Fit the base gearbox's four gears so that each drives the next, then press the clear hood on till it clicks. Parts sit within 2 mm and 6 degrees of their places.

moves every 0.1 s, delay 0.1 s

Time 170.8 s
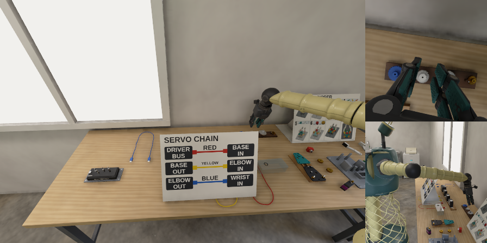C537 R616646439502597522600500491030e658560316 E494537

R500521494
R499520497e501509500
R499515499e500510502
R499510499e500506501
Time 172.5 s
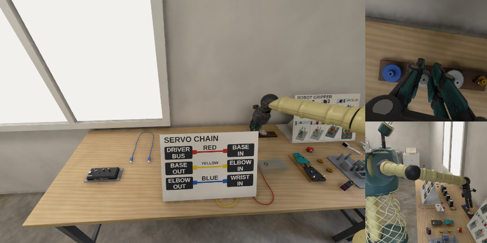C537 R616650437502597523600500490018e659562316 E494537

hold
R500499500
hold
R499498499
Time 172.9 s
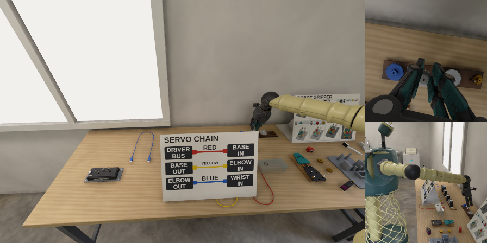C537 R616649437502597522600500490018e659562315 E494537

R493492495
R486484491
R477474485
R470469480499499500500
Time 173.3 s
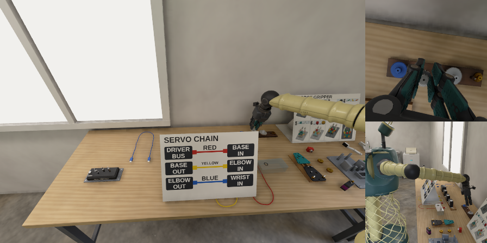C537 R612644434502597523600500491018e660559313 E494537

R464466479499498500500
R460467479499498500500
R456469479499498500500e498490500
R455472479499497500500
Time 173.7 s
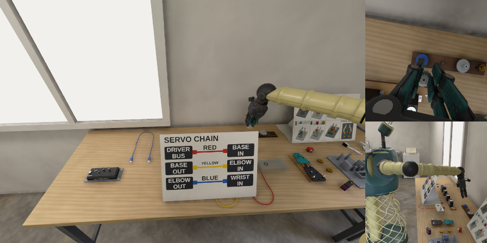C537 R597630425502597523600500493018e660554312 E494537

R453474480499497500500
R451476482499497501500
R450480483499496501500
R449482483500496500500
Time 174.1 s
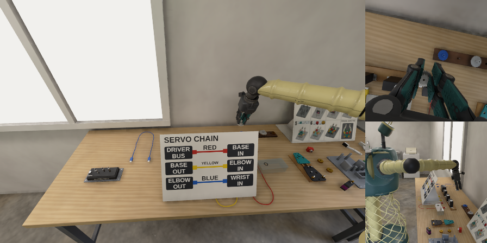C537 R577619417501597523600500497018e656548316 E494537

R448485483500496500500
R447486484500497500500e481489519
R446488486499497500500
R446491487499496500500
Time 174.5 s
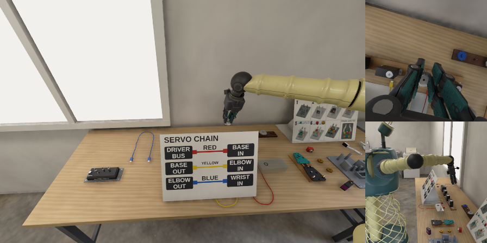C537 R554612410500597523600499502018e648542324 E494537

R446493487500496500500
R445494487500497500500
R444495487500496501500
R444495487500496501500e466490524
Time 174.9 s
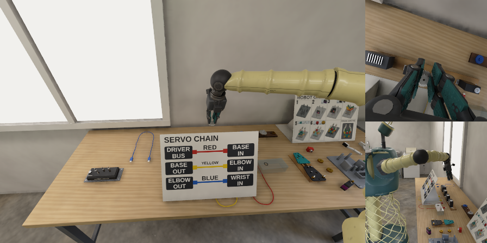C537 R531610404499597523600499508018e634535334 E494537

R446495488500497500500e466491523
R447495488500497500500
R446496488500496500500
R446497488500496500500
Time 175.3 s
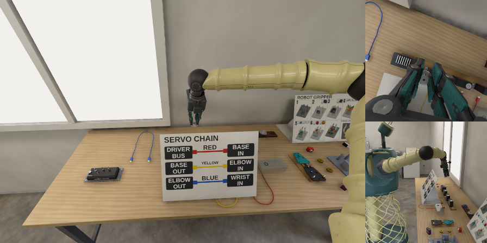C537 R507608399498597523599499513018e617530344 E494537

R445498487500496501500
R445498487500497501500
R447499488500497500500e457497518
R446501487501496500500
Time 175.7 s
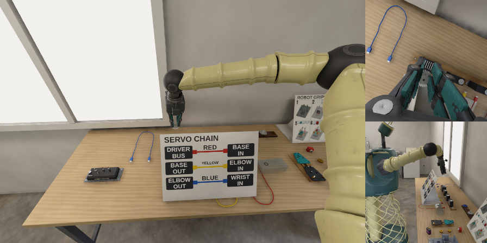C537 R483607393497597522598499518018e598527352 E494537

R447503488501496500500
R447504487500497500500
R447506486500497501500
R447507487500496501500
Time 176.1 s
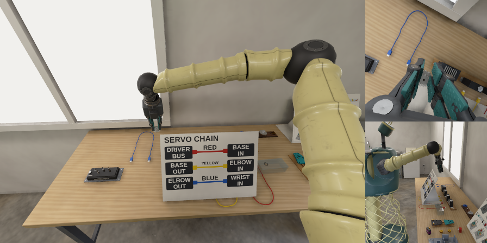C537 R460608387496597522597498523018e577526357 E494537

R446509487501496501500
R446510486501496500500
R448513486501497500500
R449515486500497501500
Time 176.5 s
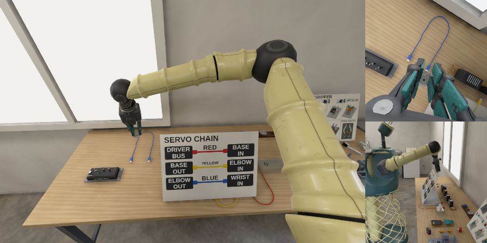C537 R437612381495597523596498529018e554527360 E494537

R450518486500496501500
R450519486501496500500
R451521486501497500500
R450521486501497501500
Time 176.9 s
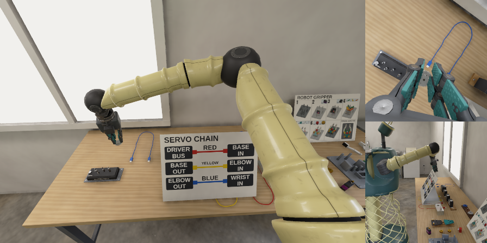C537 R415620374494597522594498533018e532533360 E494537

R451521487
R453521487500498501500
R456524488
R461526490
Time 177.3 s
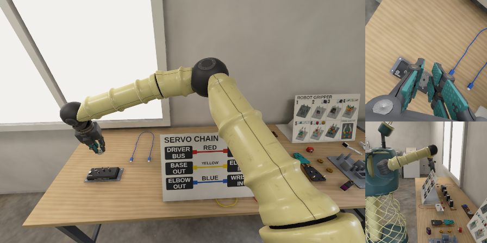C537 R394630368493597522593499536018e512541357 E494537

R474524493
R488520497
R498511500
hold
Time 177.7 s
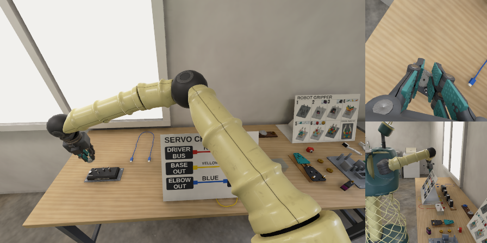C537 R384640365493597522593499536018e504547356 E494537

hold
hold
R500500500
hold
R501500501
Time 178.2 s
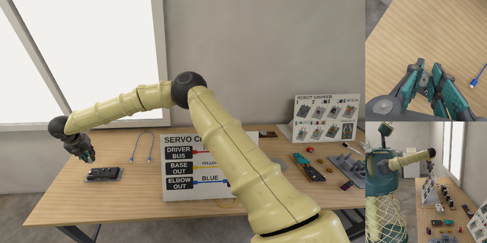C537 R384640365492597522593499536018e504547356 E494537

R501501501
hold
hold
hold
R501500498
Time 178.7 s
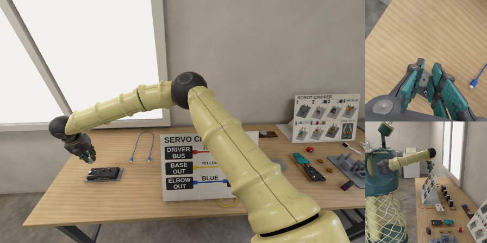C537 R385640365492597522593499536018e504547356 E494537

R502500496
R504501494
R506502492
R506504491
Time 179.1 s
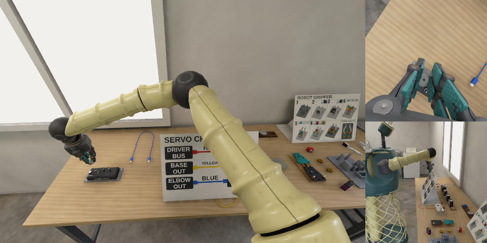C537 R386641363492597522593499536018e506546356 E494537

R505505492
R504508494
R504510496500501500500
R502510498
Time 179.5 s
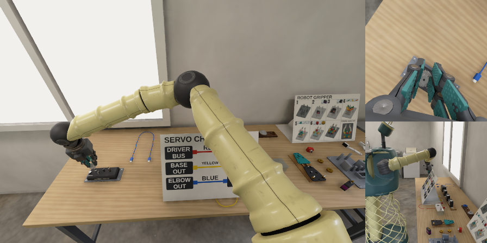C537 R388644360492597522593499536018e506547356 E494537

R501509498
hold
hold
R500500500
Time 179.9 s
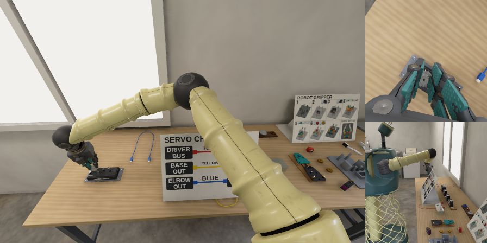C537 R388646360492597522593499535018e506548357 E494537

hold
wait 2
R501500500
R501502500
R500504500
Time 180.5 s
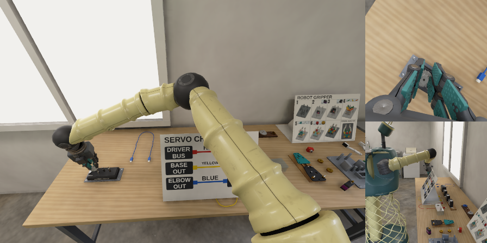C537 R389647360492597522593499535018e506548357 E494537

R500506499
R500508499
R500511499
R499514499
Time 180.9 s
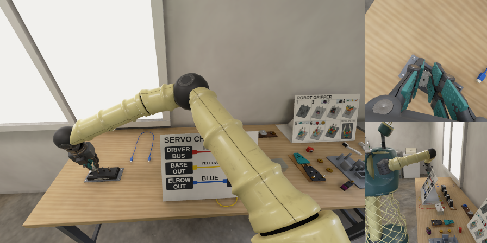C537 R388647360492597522594500535018e506549357 E494537

hold
hold
R500506501501500500500
hold
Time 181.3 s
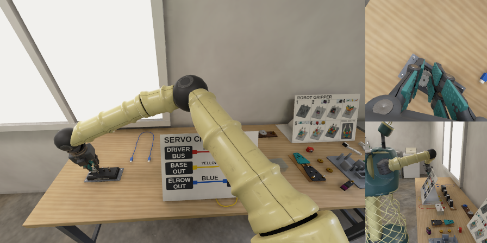C537 R388649360493597522594499535018e505550357 E494537

R500504501
R500498501
R499491501
R496485505498499499500
R492483510495499499500
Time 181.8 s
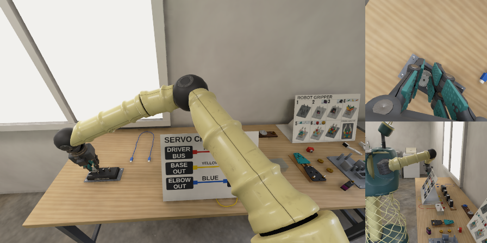C537 R389648359493598521593499536018e506549356 E494537

R489491514494499500500
R489498512494499499500
R493500507
R497499501500499500500
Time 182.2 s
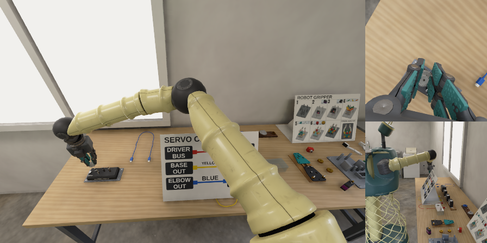C537 R384645364495599512593500537018e503554356 E494537

R500499500
hold
hold
hold
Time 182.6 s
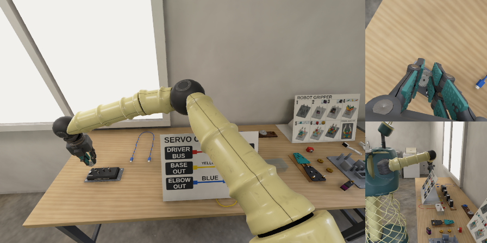C537 R384645365495599513593500538018e503553357 E494537

R502500497500501500500
R504500495500502500500
R506501494500503500500
R508502492499504500500
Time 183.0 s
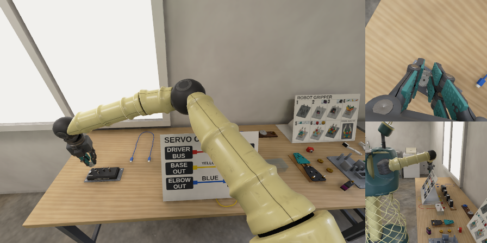C537 R385645363495599513593500536018e504552357 E494537

R508503492499504500500
R506504494500503500500
R504505495500502499500
R503504498500502499500
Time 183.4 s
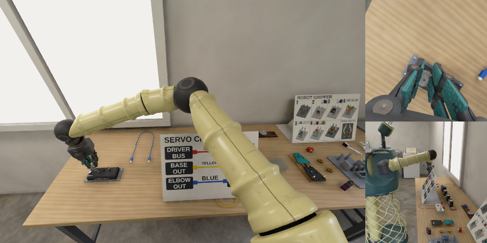C537 R388646360495599513595500531018e506552357 E494537

R502502499500501500500
R501500500
hold
hold
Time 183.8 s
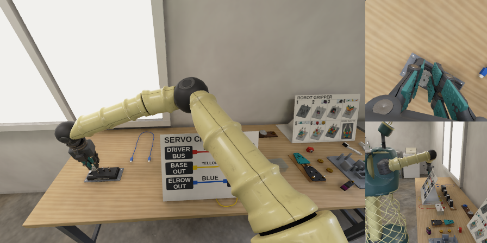C537 R389647360496599513595500530018e506552358 E494537

hold
R499500499
R499502499
R500504500
R500506500
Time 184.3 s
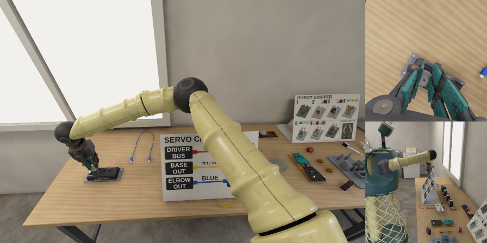C537 R388648360496599513595500530018e506553358 E494537

R500507500
R500507500
R500506500
R500504500
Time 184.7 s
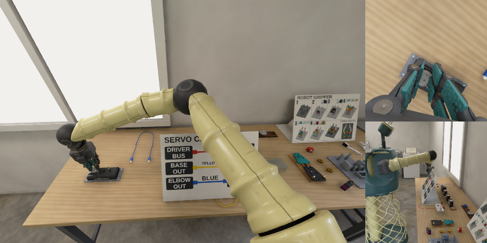C537 R389651360496599513595500530018e505554358 E494537

hold
hold
R500501500500500500515
R499501500500500500508
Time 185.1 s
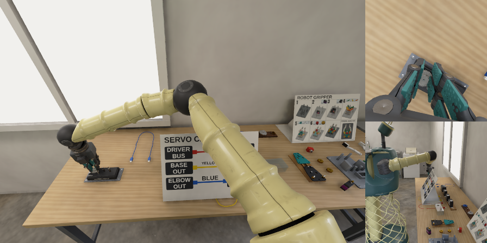C537 R389651360496599512595501530018e506554358 E494537

hold
hold
hold
hold
